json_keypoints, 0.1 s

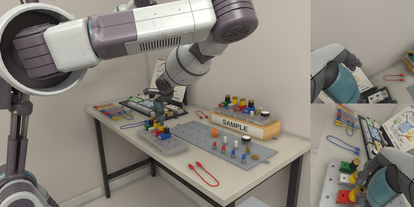R 555 -10 957, 2 3 -100, 49 87 4, 16, tips 21 38 153, 34 74 154, 8 75 154. L 752 159 1326, 0 0 -100, -100 0 0, 119, tips 22 14 152, 30 -130 154, 6 -130 154. Camera -125 -869 1372, 58 76 -29, 78 -62 -7
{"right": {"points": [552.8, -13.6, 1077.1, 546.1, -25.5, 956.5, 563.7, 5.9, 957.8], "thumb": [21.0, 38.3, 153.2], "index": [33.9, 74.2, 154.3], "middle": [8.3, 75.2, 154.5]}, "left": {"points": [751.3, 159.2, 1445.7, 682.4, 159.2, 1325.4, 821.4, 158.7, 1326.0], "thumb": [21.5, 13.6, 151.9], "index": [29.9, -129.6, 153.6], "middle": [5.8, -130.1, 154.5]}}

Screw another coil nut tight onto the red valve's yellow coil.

{"right": {"points": [552.7, -13.6, 1072.6, 549.7, -19.2, 952.3, 560.1, -0.5, 953.1], "thumb": [20.6, 45.5, 151.3], "index": [33.2, 70.5, 153.2], "middle": [9.1, 71.9, 152.8]}, "left": {"points": [751.6, 159.4, 1445.4, 682.6, 159.4, 1325.2, 821.6, 158.9, 1325.7]}}
